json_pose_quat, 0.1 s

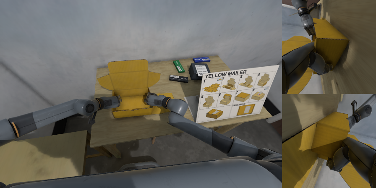R 538 -113 51, 88 5 -47, -5 100 2, 0, tips 16 42 107, 25 56 107, 6 45 63, -14 43 57. L 525 121 31, 65 2 -76, -3 100 -1, 5, tips 14 -36 122, 24 -57 122, 6 -58 123, -14 -58 121. Base. Head -6 54. Camera 116 -9 664, 58 -6 -81, -10 -99 0
{"right": {"position": [0.538, -0.113, 0.051], "rotation": [0.514, -0.016, 0.857, 0.018], "gripper": 0.000, "thumb": [0.016, 0.042, 0.107], "index": [0.025, 0.056, 0.107], "middle": [0.006, 0.045, 0.063], "ring": [-0.014, 0.043, 0.057]}, "left": {"position": [0.525, 0.121, 0.031], "rotation": [0.348, -0.015, 0.937, 0.003], "gripper": 0.005, "thumb": [0.014, -0.036, 0.122], "index": [0.024, -0.057, 0.122], "middle": [0.006, -0.058, 0.123], "ring": [-0.014, -0.058, 0.121]}, "base": [0.000, 0.000, 0.000], "head": [-0.100, 0.949]}

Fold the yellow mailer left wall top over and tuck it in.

{"right": {"position": [0.538, -0.113, 0.045], "rotation": [0.525, -0.022, 0.851, 0.016], "thumb": [0.021, 0.060, 0.094], "index": [0.024, 0.040, 0.095], "middle": [0.006, 0.044, 0.064], "ring": [-0.013, 0.043, 0.057]}, "left": {"position": [0.524, 0.122, 0.013], "rotation": [0.357, -0.009, 0.934, 0.004], "gripper": 0.000, "thumb": [0.018, -0.047, 0.119], "index": [0.024, -0.054, 0.122], "middle": [0.006, -0.055, 0.122], "ring": [-0.014, -0.057, 0.120]}}
